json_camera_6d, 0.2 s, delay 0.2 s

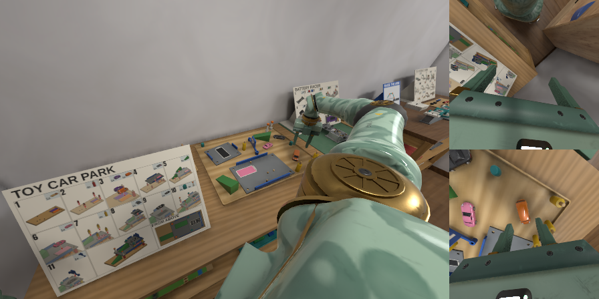R 382 -29 752, 1 79 62, 90 26 -35, 47. L -320 234 155, 1 78 62, -58 51 -63, 110. Base. Head -54 39. Camera 543, 0 -78 -62
{"right": {"position": [0.382, -0.029, 0.752], "rotation": [0.434, -0.558, 0.707, 0.901, 0.260, -0.347], "gripper": 0.047}, "left": {"position": [-0.320, 0.234, 0.155], "rotation": [0.813, 0.357, -0.459, -0.582, 0.511, -0.633], "gripper": 0.110}, "base": [0.000, 0.000, 0.000], "head": [-0.941, 0.672]}

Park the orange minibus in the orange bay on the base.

{"right": {"position": [0.382, 0.010, 0.786], "rotation": [0.432, -0.559, 0.707, 0.902, 0.259, -0.346], "gripper": 0.047}, "left": {"position": [-0.320, 0.234, 0.155], "rotation": [0.813, 0.357, -0.459, -0.582, 0.511, -0.633], "gripper": 0.110}, "base": [0.000, 0.000, 0.000], "head": [-0.941, 0.672]}
